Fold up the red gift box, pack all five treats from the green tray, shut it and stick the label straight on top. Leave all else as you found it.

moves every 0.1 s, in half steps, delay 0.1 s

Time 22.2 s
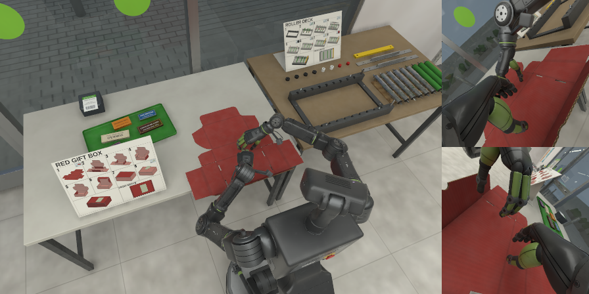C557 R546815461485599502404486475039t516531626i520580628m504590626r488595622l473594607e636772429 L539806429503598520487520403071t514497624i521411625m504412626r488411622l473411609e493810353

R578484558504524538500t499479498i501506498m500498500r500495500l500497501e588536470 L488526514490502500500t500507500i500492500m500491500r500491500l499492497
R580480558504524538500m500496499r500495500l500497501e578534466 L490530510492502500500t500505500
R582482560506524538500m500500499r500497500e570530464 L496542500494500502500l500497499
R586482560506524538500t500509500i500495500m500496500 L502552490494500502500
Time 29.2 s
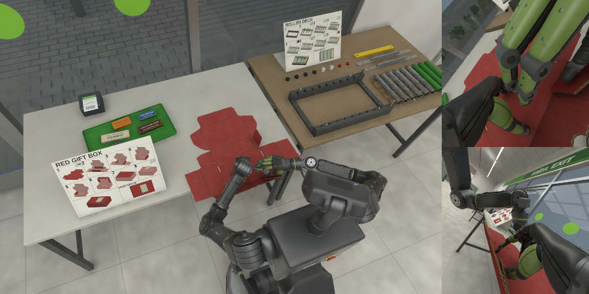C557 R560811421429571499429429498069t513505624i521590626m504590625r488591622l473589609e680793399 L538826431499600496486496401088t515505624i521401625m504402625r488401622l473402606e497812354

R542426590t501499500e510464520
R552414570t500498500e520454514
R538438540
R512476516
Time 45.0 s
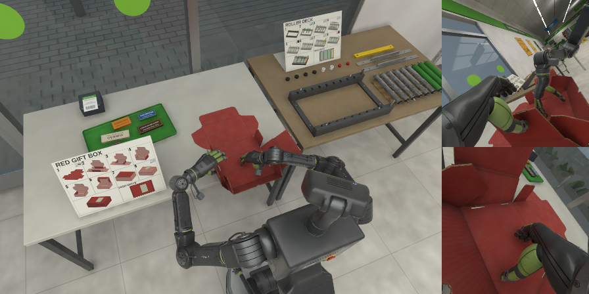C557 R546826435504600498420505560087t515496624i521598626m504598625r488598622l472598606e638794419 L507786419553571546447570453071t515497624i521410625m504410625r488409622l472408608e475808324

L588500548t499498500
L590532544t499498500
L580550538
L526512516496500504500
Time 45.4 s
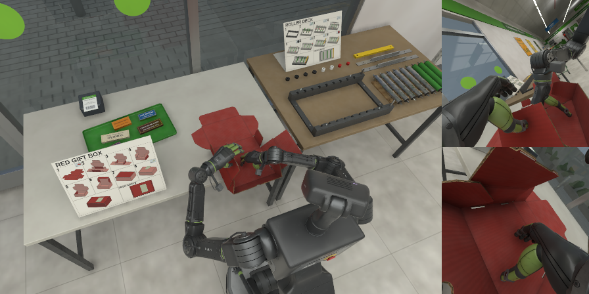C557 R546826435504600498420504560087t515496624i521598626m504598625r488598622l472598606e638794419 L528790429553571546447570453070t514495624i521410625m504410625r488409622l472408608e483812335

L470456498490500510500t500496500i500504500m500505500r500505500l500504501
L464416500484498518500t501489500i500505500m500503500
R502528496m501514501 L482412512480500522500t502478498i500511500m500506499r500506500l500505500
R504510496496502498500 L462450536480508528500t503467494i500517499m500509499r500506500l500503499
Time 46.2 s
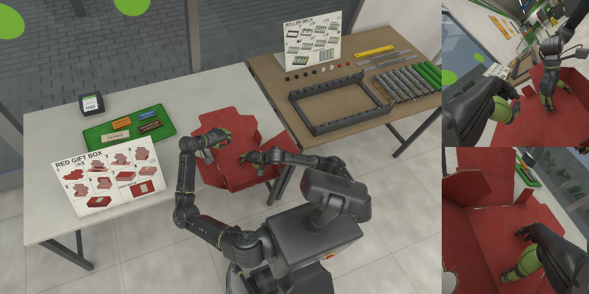C557 R545825435500600500417500556096t515494624i522600626m505614625r488600622l472600605e640794419 L508778441531592523423539449005t518453616i521437623m504428624r488422622l472421609e472787356

R478494500500458502500t500497500i500503500m499491500r500504500l500502499 L444540566486522540500r500505500l500504500
R480496502500460502500m500496500 L456552564488520536500l500504500
R478496504500464502500m500499500 L460556556490518532500
R478502504500466502500 L476572536494512522500
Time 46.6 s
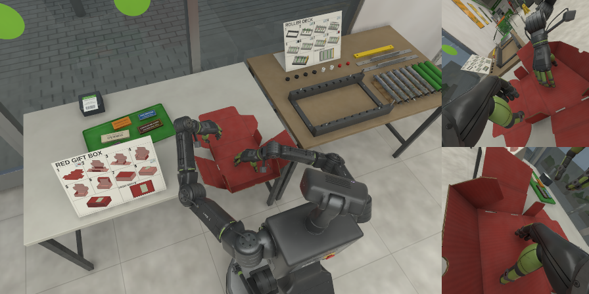C557 R540824436499600500404499529096t515491624i522602625m504603626r487603622l472602604e638791421 L496787454509599510409513460033t515477624i521429625m504429625r488428622l472426609e478769372

R480510502500470502500 L498594512
R488510500502480502500e488492504 L506582500
L504536496
R502498498500498500500
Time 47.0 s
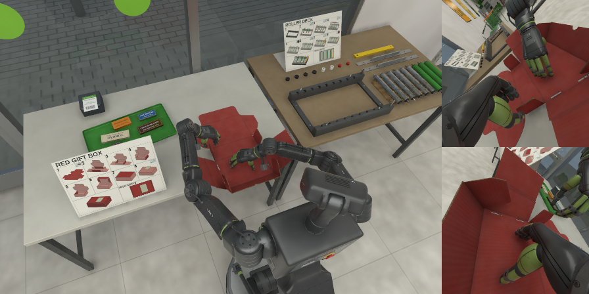C557 R536826437498600500401498511096t515491624i522603625m504603626r487604622l472602604e634789422 L494803457503600508407506463033t515477624i521429625m504429625r488428622l472426609e483770376

hold
hold
L502500500
hold
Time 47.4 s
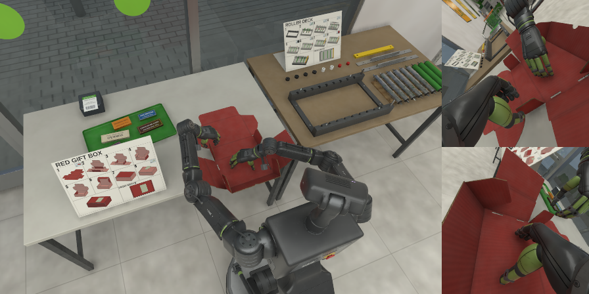C557 R536826437498600500401498511096t515491624i522603625m504603626r487604622l472602604e634788423 L494803457503600508407506463033t515477624i521429625m504429625r488428622l472426609e483770376

hold
R500500496
hold
hold
hold
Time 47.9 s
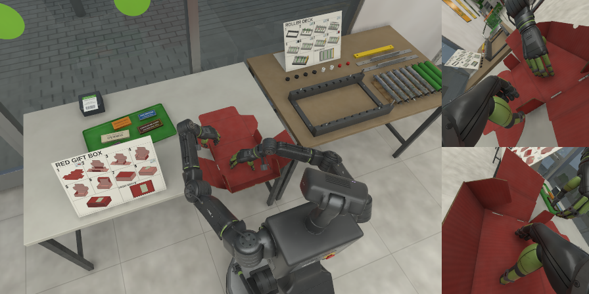C557 R536826436498600500401498511096t515491624i522603625m504603626r487604622l472602604e634789422 L494804457503600508407506463033t515477624i521429625m504429625r488428622l472426609e483770376

R500506500 L502522502t500498500i500501500r500503500l500503500
R496514502500502500500 L504546506t501493499i500504500m500501500r500506500l500507500
R494520502 L506558508500502502500t500495500i500505500m500504500r500505500l500505500
R496526504 L504552506t500496500i500505500m500505500r500505500l500505500
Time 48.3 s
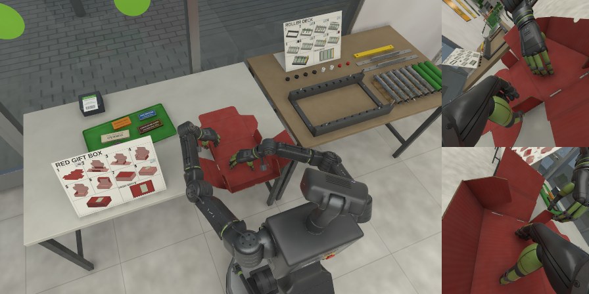C557 R535827437498600500401497511096t515490624i522603625m505600625r487604622l472602604e634789422 L495810458503600508407506463028t515473624i521432626m504429625r488432622l472431609e485772377

R498526502m499504500 L502532504500502500500t500497500i500506500m500505500r500505500l500505500
Rt500504501 L498512502t500496500i500506500m500505500r500505500l500505500
Rt500506502m498507501 Lt500496500i500506500m500505500r500505500l501505500
Rt500507502m497508501 Lt500497500i500506500m500505500r500505500l501505500
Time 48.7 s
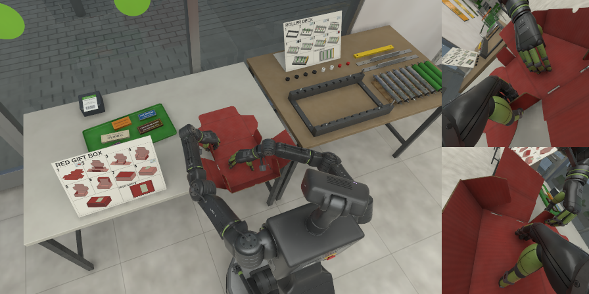C557 R534827437496600501401496511096t515486623i522603625m505598624r487604622l472602604e633790422 L495816459503600508407505464015t515468624i521440626m504437625r488439622l472437609e488772378

Rt499508502m497510501 Lt500496500i500506500m500505500r500505500l500505500
Rt499509502m497511501 Lt500496500i500506500m500505500r500505500l500505500
Rt499510503m497511501 Lt500496500i500506500m500505500r500505500l500505500
Rm497511501 Lt500496500m500505500r500505500l500505500
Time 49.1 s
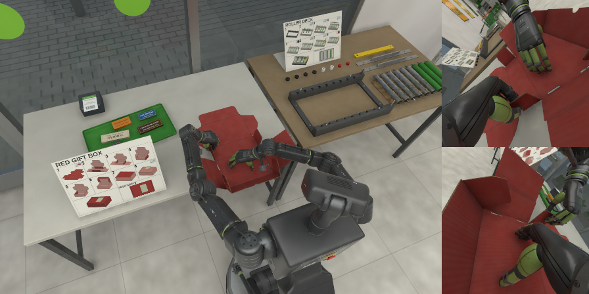C557 R534827437496600501401496511096t515487623i522603625m505599625r487604622l472602604e633790422 L495816459502600508407505464005t515465624i521446626m504442625r488444622l472443609e488772378

Rt499511503m497510501 Lt500496500m500505500
Rt500506502m499506501 L500498498t499500500m500505500
Rt500507502i499497501m500500501 Lt500493498i500507498m500501499r500506500l500505500
Rt500511503i499494502m500497500 Lt502484494i499511496m500502498
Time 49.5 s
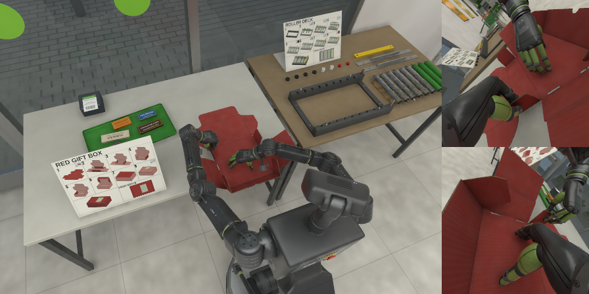C557 R534827437496600501401496511096t516488623i522603625m504603626r487604622l472602604e633790422 L495815459502600508407505464001t515464625i521448626m504448626r488448622l472447609e487773378

R502526500t499514503i499493502m500496500 Lt503476490i499514494m500503497r500504498
Rt499516504 Lt503476490r501505497
Rt499514504 L502494494502500504500t503476490i499514494m500503498r501506497
Rt499518504i500496501m500496501 L510486478508500510500m500503499r501505498
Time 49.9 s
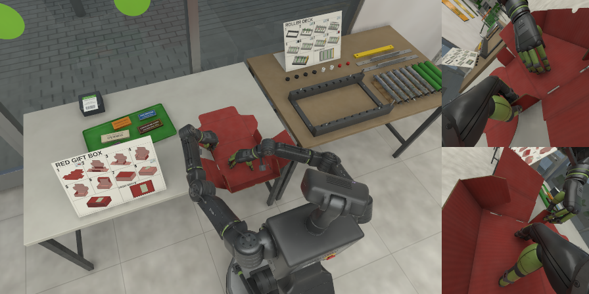C557 R534827437497600501401496511096t516487623i521598627m504602624r487604622l472602604e632790422 L495815458501600509407504464000t515462624i523450626m504449624r487450622l472451609e486774377

Rt499515504i500497501m500497502 L516480464512498514500
Rt499513503i500498500m499498501 L520484452514498518500
Rt499511503i500499500 L522490444514500520500e454538434
Ri499500500 L526498438516502522500t504475490i493514494m500501500
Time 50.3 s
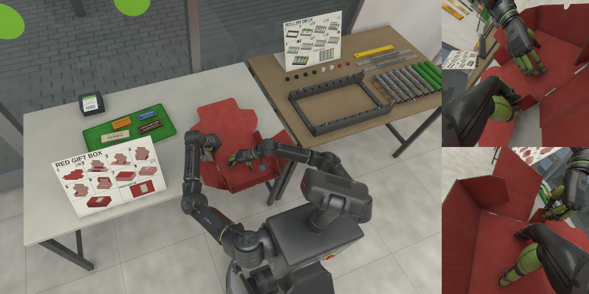C557 R533827437496600500401496511096t516487623i522596627m506602624r487604622l472602604e632790422 L498812451488597520407496463000t514463625i527451625m504450623r488451622l472451609e477784364

Rt499515504i499499500m498497501 L528510436516504522500
Rt500518504i499498500 L528524438514504522500t507476490i494516493
Ri499495500m499494501r500493500l500495503 L526534442512504522500t509476490i499515494m500502499
Rt500525505i499492501m499491501 L522548446512504522500
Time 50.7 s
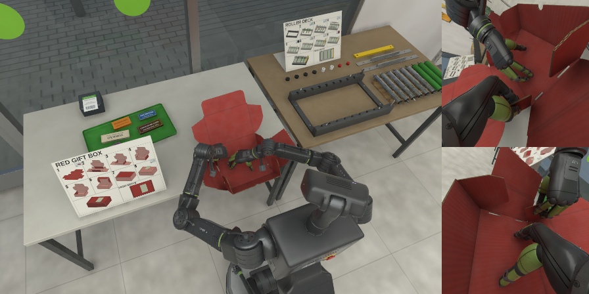C557 R534827437497600500401497511096t515488623i522596627m505602624r487603622l472602604e632790422 L502813441474591533408487464000t512463624i522450626m504449624r488452622l472451609e472789354

R506522504t500526505i499492501r500493500l500495502 L516556456512504520500
R522498502500490504500 L510544472506502514500
R542466500498472516500t500524504i499494500m500493501r500497500l500498501
R552436498498462524500t499519502i500497499m500496500r500497500 L500516496i497516493r500501500
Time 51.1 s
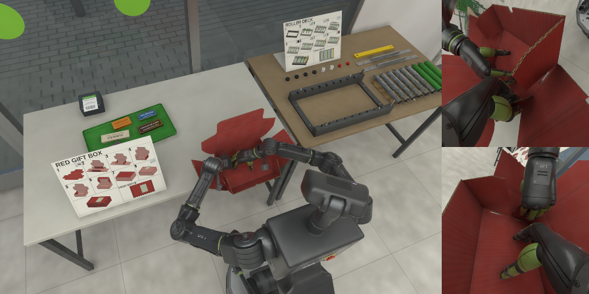C557 R537826437495600500400495505071t516504627i521585629m504594625r488595622l472596606e634789422 L505820434464584542409479464000t516463624i522450626m504450623r488453621l472451609e469794344

R556420492498460526500t500509500i500501498l500498501 L498514496496500500500
R568424494494464518500i500502498m500498500
R582432500490472506500t499483496i501513496m500498500r500496500l500497501 Li500515494m501500500
R588436506486478498500t499487496i501506497
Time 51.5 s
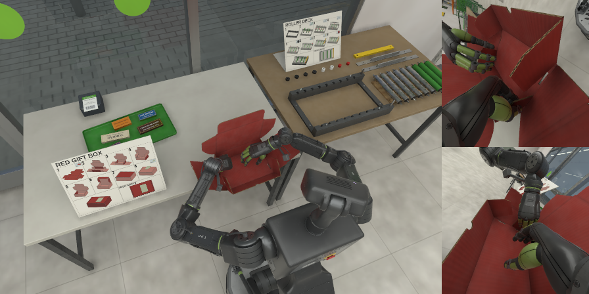C557 R549811436481598494404480480055t516517628i520584627m504590625r488593622l472594608e648786422 L505820433464584541409478465000t515462624i519449626m504450623r488452622l472451609e469794343

R586440506484480496500t500488499i500506499m500497500
R558460504488486496500t500495499i500500499m500499500
R524482500t500504500i500497500m500499500
Rt500515499i500492500m500497500
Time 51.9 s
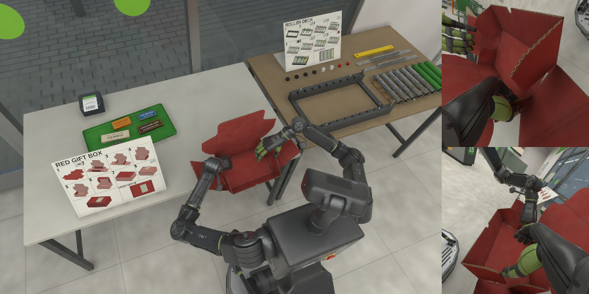C557 R564801436484597483407480470072t515503625i521591625m504588625r488589622l472592608e656781422 L505820433464584541409478465000t515462624i519449626m505449624r488452622l472451609e469794343

R500498498500498500500t500498499i500499500m500501500
R500498500t500496499l501498501
Ri500503500 L496510498498500500500
Rl500499500
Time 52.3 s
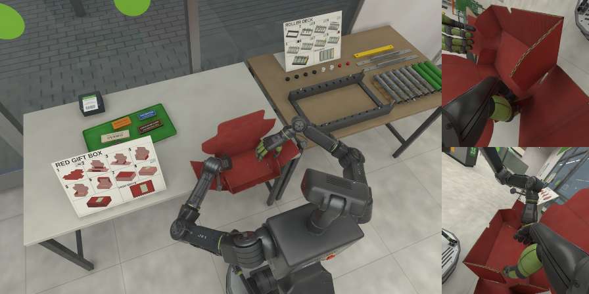C557 R564801436484597483407479470068t515505624i521588625m504588625r488589622l472591609e656781422 L505820433464584541409478465000t515462624i519449626m505449624r488452622l472451609e469794343

R498498498
hold
R496498498
hold
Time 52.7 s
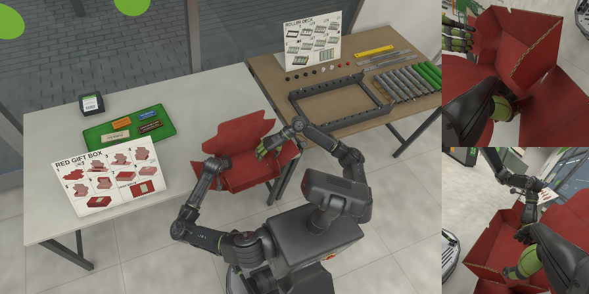C557 R564801436484597483407480470069t515505624i521589625m504589625r488589622l473587610e656781422 L505820433464584541409479465000t515462624i519449626m505449624r488452622l472451609e469794343

hold
hold
Rt502501501i500502500
Rt526516501i501514497m500508501r500502500l499504499
Rt550540490i503530491m500520500r499512499l497509497
